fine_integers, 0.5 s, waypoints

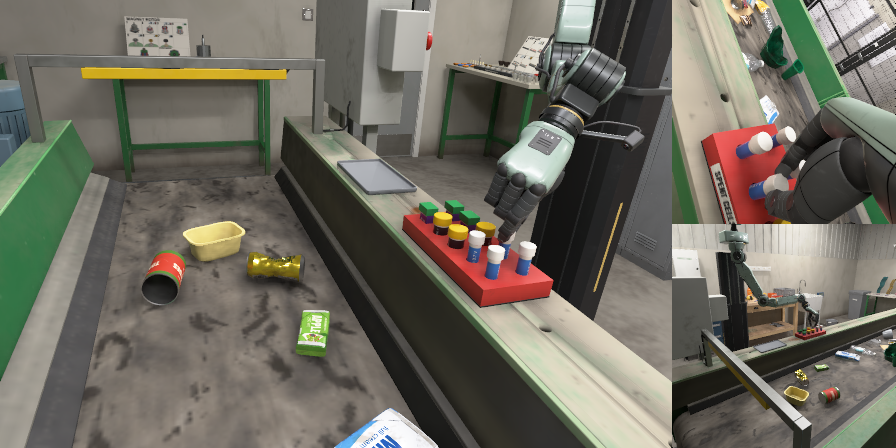R 518 479 280, 17 -19 -97, 82 57 3, 6, tips 19 38 148, 22 71 150, 8 54 75, -14 51 67. Base. Camera 997 1055 590, -29 -86 -41, -95 30 5
51809,47863,27958,13503,25611,-1376,579,1947,3760,14831,2156,7117,14964,824,5379,7537,-1381,5145,6738,0,0,0

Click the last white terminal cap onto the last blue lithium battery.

51827,47777,28321,13506,25611,-1379,0,1937,4175,14730,2138,6714,14885,825,5380,7796,-1381,5096,6897,-23,1,-1
